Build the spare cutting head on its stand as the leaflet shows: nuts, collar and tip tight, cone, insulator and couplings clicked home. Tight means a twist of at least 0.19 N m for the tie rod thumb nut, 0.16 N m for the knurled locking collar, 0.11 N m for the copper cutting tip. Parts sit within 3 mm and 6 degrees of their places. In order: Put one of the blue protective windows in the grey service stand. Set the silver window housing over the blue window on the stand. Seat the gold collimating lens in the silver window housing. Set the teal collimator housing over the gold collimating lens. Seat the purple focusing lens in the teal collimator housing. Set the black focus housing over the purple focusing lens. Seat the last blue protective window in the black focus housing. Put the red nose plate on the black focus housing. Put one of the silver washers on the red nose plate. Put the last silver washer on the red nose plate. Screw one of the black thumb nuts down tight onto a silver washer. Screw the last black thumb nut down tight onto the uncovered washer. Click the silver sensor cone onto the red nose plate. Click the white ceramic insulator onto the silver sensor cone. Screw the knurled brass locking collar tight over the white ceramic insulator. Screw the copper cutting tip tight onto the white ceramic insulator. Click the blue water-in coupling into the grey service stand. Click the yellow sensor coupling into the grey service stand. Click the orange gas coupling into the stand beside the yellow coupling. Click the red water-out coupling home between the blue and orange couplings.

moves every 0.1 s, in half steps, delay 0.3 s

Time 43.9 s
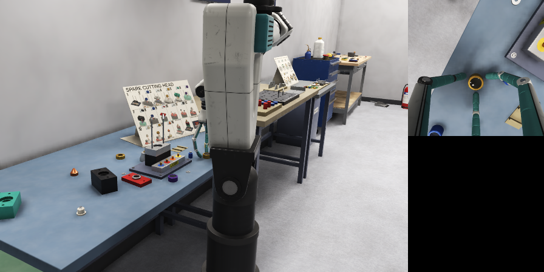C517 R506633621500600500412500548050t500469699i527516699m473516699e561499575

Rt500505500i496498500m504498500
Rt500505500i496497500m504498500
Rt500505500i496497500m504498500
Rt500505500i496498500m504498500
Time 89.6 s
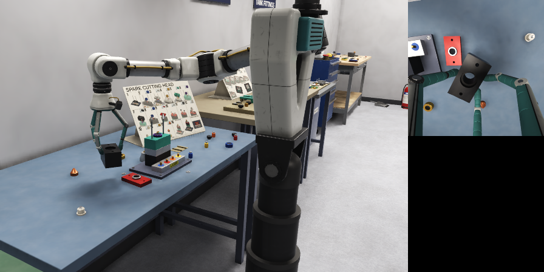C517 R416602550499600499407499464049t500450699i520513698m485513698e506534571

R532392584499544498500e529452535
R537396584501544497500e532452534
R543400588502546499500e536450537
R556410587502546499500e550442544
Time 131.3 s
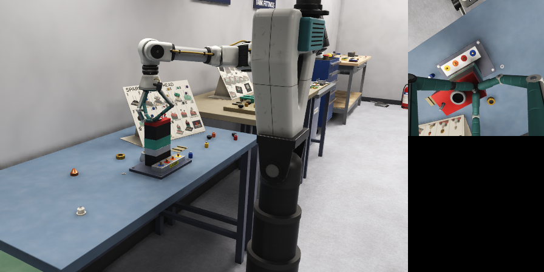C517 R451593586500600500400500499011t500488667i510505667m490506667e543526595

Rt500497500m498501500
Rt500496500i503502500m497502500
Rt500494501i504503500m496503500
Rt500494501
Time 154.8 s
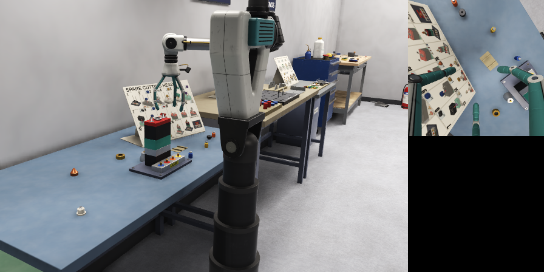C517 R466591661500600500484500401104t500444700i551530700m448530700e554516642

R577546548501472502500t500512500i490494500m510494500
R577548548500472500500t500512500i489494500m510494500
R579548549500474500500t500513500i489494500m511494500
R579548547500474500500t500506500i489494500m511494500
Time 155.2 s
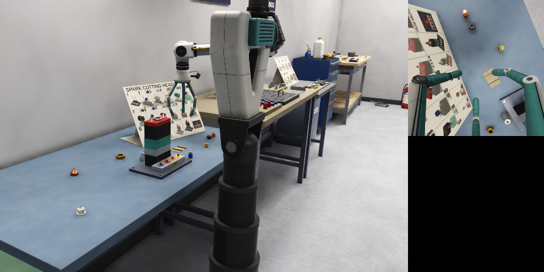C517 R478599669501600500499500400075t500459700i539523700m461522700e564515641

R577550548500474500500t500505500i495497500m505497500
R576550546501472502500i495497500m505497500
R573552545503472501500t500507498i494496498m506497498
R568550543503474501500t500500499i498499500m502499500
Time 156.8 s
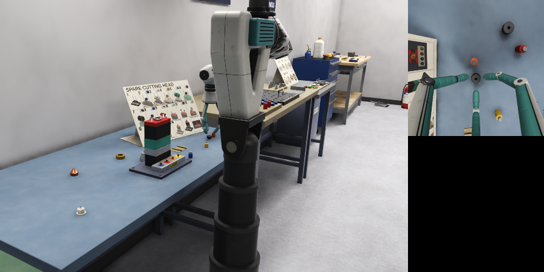C517 R510625690500600500540500408040t500474699i523513700m477513700e577515637

R500540496e478514505
R498538496
hold
R501512497
hold
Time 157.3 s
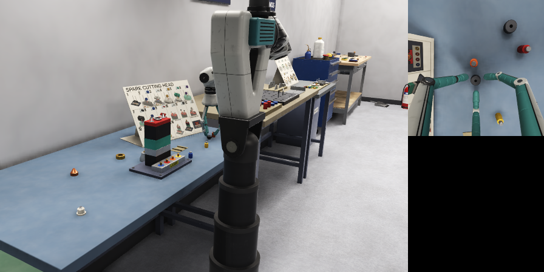C517 R510629690500600500540500408040t500474699i523513700m477513700e576516638

Rt500503500i497498500m503498500
Rt500505500i495497500m505497500
Rt500505500
Rt500505500i495497500m505497500
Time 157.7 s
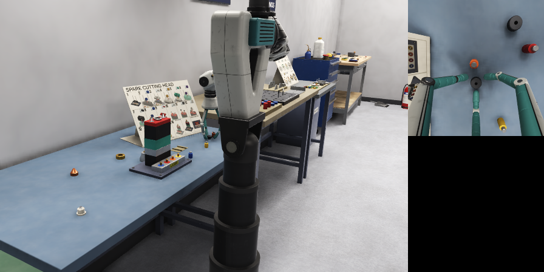C517 R510633690500600500540500408040t500474699i523513700m477513700e574518638

Rt500505500i495497500m505497500
Rt500505500i495497500m505497500
Rt500505500i495497500m505497500
Rt500501500i497498499m502499499
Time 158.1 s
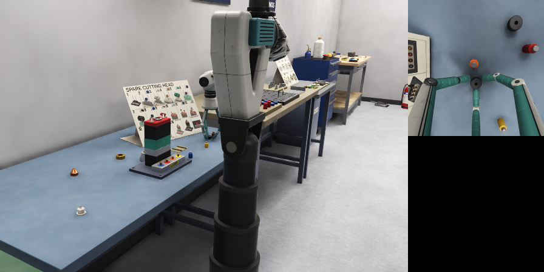C517 R510633690500600500540500408028t500480699i518510700m482510700e574518638

Rt500506498i491495497m508495497
Rt500511496i485491494m515491494
Rt500514495i481489492m519489492
Ri482489492
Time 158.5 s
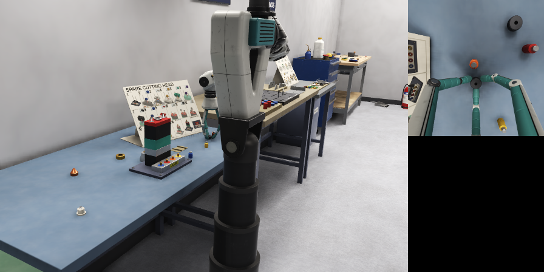C517 R510633690500600500540500408021t500483700i515509700m485509700e574518638

hold
Rm517489493
hold
hold
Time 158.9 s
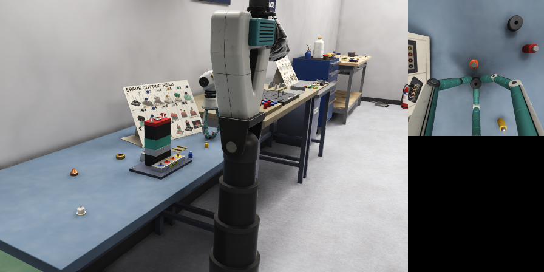C517 R510633690500600500540500408018t500484699i513508700m487508699e574518638

R496474491500498500500
R491450480500492500500
R477426457501484502500
R465414432500476500500
R451412410500468500500
R442412399500464500500
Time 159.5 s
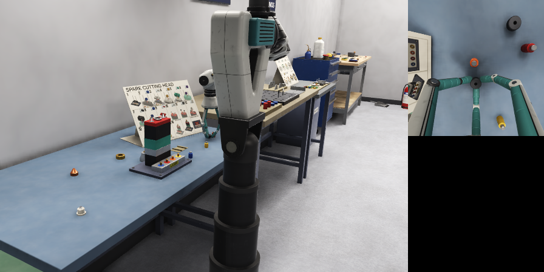C517 R509630689500600500541500409018t500484699i513508700m487508699e575517638

R439414391498464501500
R440416389498464501500
R437416388497464499500
R439420387499462498500
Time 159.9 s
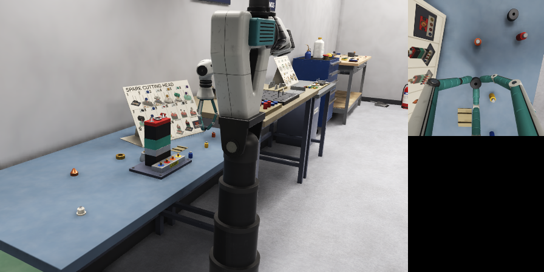C517 R502617677500600501555501416018t500484699i513508700m487508699e580512637

R436420386499462498500
R436422386500462500500
R436422386498464501500i484489493m516488493
R436422386498464501500e453502513
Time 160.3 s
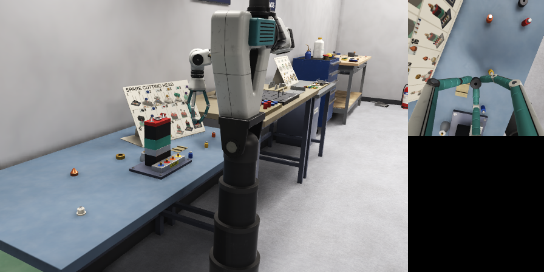C517 R492604659500600500571500429018t500484699i513508700m487508699e579511637

R435424384499464498500e442500516
R435424384499462498500e428504515
R436426381499462498500e424506515
R436430380500462500500e411506512
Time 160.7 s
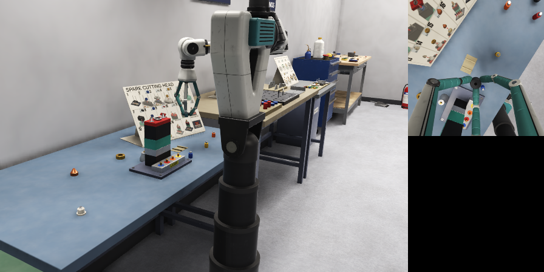C517 R481592641499600500584501445018t500484699i513508699m487507699e573512639

R435438378500464500500
R434448376500464500500
R434464371498464501500
R434482371498464501500
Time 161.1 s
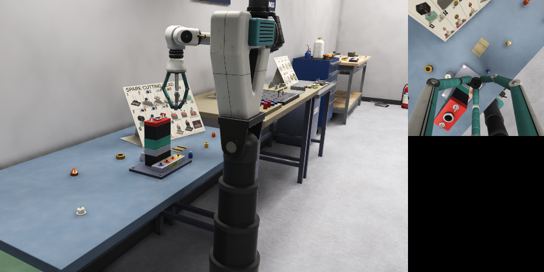C517 R471580623500600500593500464018t500484699i513508699m487507699e560513642

R443500381500466500500
R450514393500470500500
R462522416500476500500e431518486
R471524438498482501500
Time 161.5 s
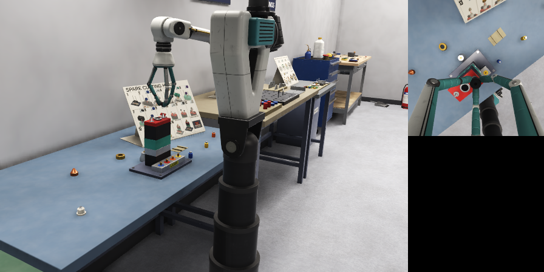C517 R460574603500600500599500484018t500484699i513508699m487507699e541515642

R484516461
hold
Ri485488493
hold
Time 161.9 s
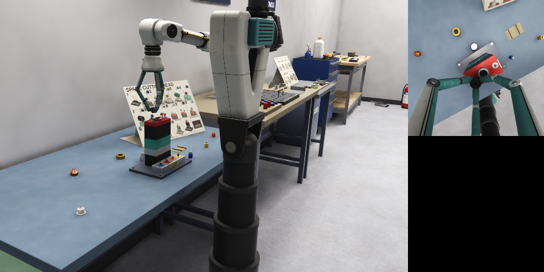C517 R453577588500600500600500499018t500484699i513508699m487507699e527518639

hold
hold
hold
R501498497
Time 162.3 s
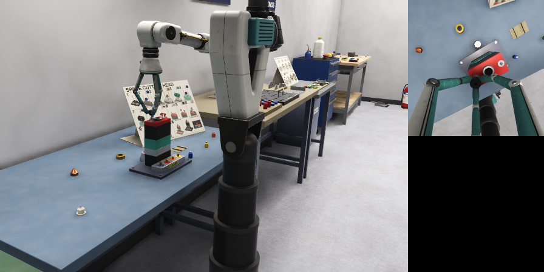C517 R452578586500600500600500501018t500484699i513507699m487507699e525519639

R501502497
R503508497
R503512497
R501512497
R501512497
R501512497
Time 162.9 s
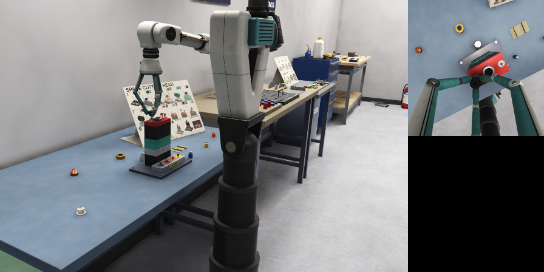C517 R452579586500600500600500501018t500484699i514507699m487507699e525519639

R501514497
R501514497
R501512497
R501508497
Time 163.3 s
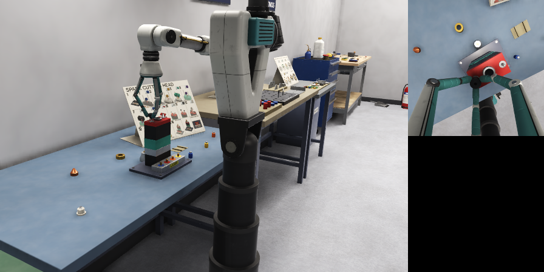C517 R452582586500600500600500501018t500484699i514507699m487507699e526520639

hold
hold
R501498497
hold
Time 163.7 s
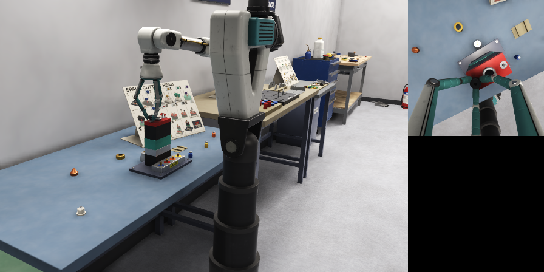C517 R452583586499600500600501501018t500484699i513507699m487507699e526521639

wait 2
Rt500514495i485489494m515488494
hold
R501498497502524499500t500522492i476484489m524483489
R501498497500566500500t500527489i469481484m531479484
R500498496500604500500t500528488i468481484m531479483
R500498496500628500500
R500498496500638500500t500527489i469480484m530478483
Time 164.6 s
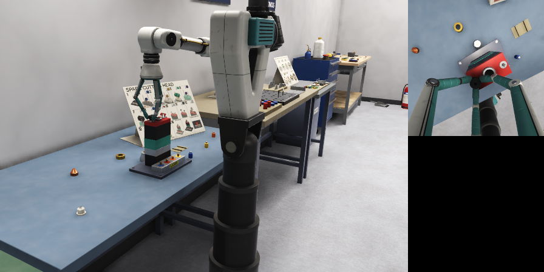C517 R452583586500600500600500498018t500484699i513507699m487507699e526521639

R500498496500642500500
R498498496500642500500
R498498496500644500500e502504499
R498498496500644500500
